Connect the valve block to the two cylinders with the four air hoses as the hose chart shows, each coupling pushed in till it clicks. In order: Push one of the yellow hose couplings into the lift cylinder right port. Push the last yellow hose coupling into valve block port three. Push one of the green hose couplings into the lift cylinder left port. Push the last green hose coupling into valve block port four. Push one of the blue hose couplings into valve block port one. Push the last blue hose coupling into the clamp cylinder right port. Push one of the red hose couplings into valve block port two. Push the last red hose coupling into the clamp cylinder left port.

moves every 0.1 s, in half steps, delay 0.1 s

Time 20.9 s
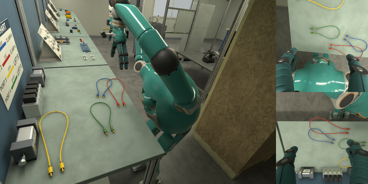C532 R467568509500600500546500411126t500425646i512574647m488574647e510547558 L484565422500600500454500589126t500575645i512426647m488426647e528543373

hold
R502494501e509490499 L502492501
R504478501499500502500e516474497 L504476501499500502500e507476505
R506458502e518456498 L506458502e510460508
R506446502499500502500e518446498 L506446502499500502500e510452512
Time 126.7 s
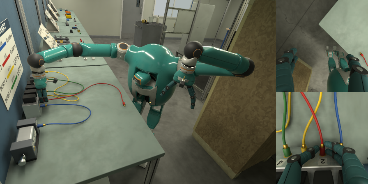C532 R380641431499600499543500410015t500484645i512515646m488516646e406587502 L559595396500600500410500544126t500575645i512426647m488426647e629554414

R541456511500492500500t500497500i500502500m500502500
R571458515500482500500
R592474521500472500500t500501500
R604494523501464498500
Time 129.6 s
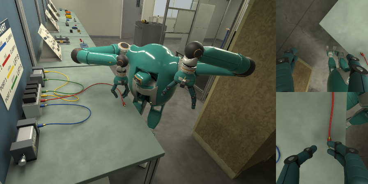C532 R489637454501600500594499535026t500478646i512521647m488521646e420588481 L561595396501600500410501544126t500575645i512426647m488426647e632553415

B492508500
hold
hold
hold
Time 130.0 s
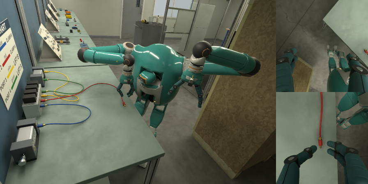C532 R496637457500600500594500535026t500478646i512521647m488521646e426588483 L568595399500600500410500544126t500575645i512426647m488426647e638553417

hold
hold
hold
hold
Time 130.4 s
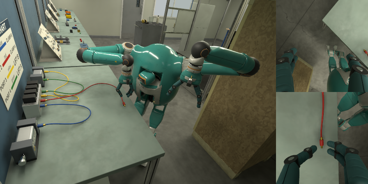C532 R495637457501600500594499535026t500478646i512521647m488521646e425588483 L567595399500600500410500544126t500575645i512426647m488426647e638553417

hold
hold
R500518500
R498536499500502500500
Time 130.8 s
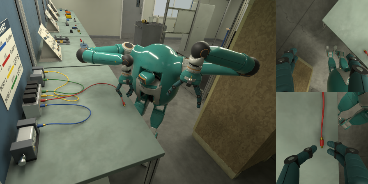C532 R495637457501600500594499535026t500478646i512521647m488521646e425588483 L567595399500600500410500544126t500575645i512426647m488426647e638553417

R497554501500504500500
R498560499
R500552500499502502500
R500534500
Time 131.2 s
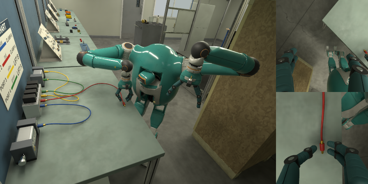C532 R495646457501600500594499533026t500478646i512521647m488521646e425595484 L567595399500600500410500544126t500575645i512426647m488426647e638553417

R500516500500500500500
R500506500
hold
hold
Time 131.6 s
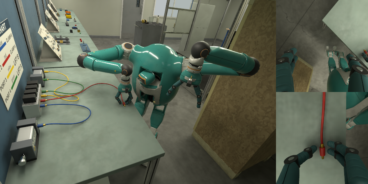C532 R495652457500600500595500533026t500478646i512521647m488521646e425597484 L567595399500600500410500544126t500575645i512426647m488426647e638553417

hold
Rt500505500i500495500m500496500
R500502500
Rt500505500i500495500m500496500
Rt500505500i500495500m500496500
Rt500505500i500495500m500496500
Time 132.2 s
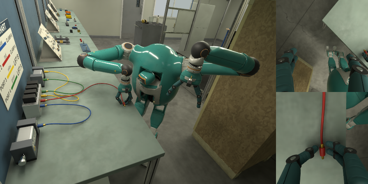C532 R495652457500600500595500533019t500482646i512517647m488518646e425598484 L567595399500600500410500544126t500575645i512426647m488426647e638553417

Rt500505500i500495500m500496500
Rt500503500i500495500m500498500
Ri500499500m500499500
Rt500510495i500494497m500493497
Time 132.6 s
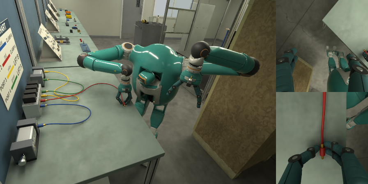C532 R495652457500600500595500533012t500485646i512513647m488515647e425597484 L567595399500600500410500544126t500575645i512426647m488426647e638553417

Rt500518491i500487494m500486494
Rt500523488i500483492m500482492
Ri500483492
hold
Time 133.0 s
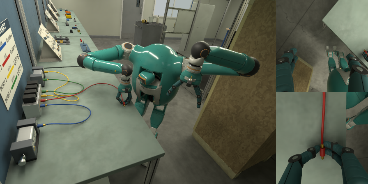C532 R495652457500600500595500533008t500487645i512512646m488514646e425598484 L567595399500600500410500544126t500575645i512426647m488426647e638553417

hold
R499480497
R494458494500504500500
R486434484500518500500
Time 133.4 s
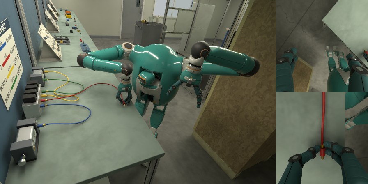C532 R495649456500600500595500532008t500488645i512512646m488514646e425597484 L567595399500600500410500544126t500575645i512426647m488426647e638553417

R473422480500536500500
R456428474500548500500
R443448471500552500500
R443470475500542500500
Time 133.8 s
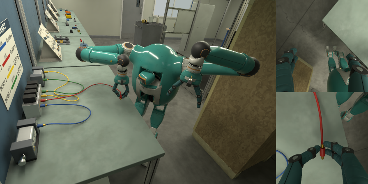C532 R488635451500600500600500505008t500488645i512512646m488514646e423587486 L567595399500600500410500544126t500575645i512426647m488426647e638553417

R456488482500526500500
R476498491500512500500t500519491i500485494m500485494
R491500497t500515493i500488495m500488495
hold
